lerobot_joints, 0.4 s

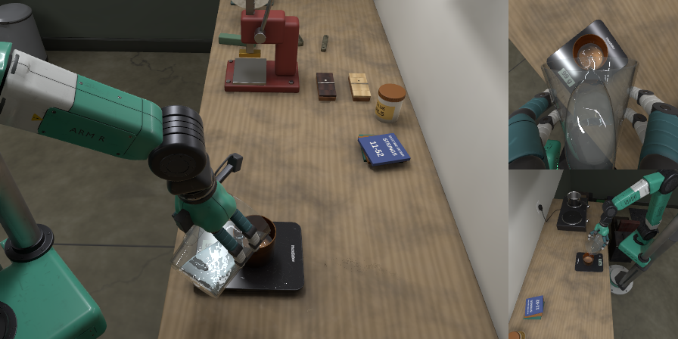R joints -60 10 114 10 45 45, 245 384 172, 0 23 -97, 99 16 3, 104, tips 18 -62 148, 18 58 147, -18 55 147, -18 -59 147. Torso joints 768. Camera 636 90 799, -52 50 -69, 69 73 0
{"j1.pos": -60.3, "j2.pos": 10.2, "j3.pos": 113.9, "j4.pos": 9.6, "j5.pos": 44.8, "j6.pos": 44.7, "grip.pos": 83, "thumb_x.pos": 18.2, "thumb_y.pos": -62.2, "thumb_z.pos": 147.6, "index_x.pos": 18.4, "index_y.pos": 58.1, "index_z.pos": 147.0, "middle_x.pos": -18.4, "middle_y.pos": 55.4, "middle_z.pos": 147.0, "ring_x.pos": -18.4, "ring_y.pos": -58.6, "ring_z.pos": 146.7, "t1.pos": 768.4}

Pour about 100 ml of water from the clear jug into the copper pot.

{"j1.pos": -60.3, "j2.pos": 10.1, "j3.pos": 113.8, "j4.pos": 9.5, "j5.pos": 45.0, "j6.pos": 44.8, "grip.pos": 71, "thumb_x.pos": 18.0, "thumb_y.pos": -31.2, "thumb_z.pos": 148.6, "index_x.pos": 17.4, "index_y.pos": 9.1, "index_z.pos": 141.0, "middle_x.pos": -19.4, "middle_y.pos": 9.3, "middle_z.pos": 140.0, "ring_x.pos": -19.4, "ring_y.pos": -9.7, "ring_z.pos": 140.7, "t1.pos": 768.5}
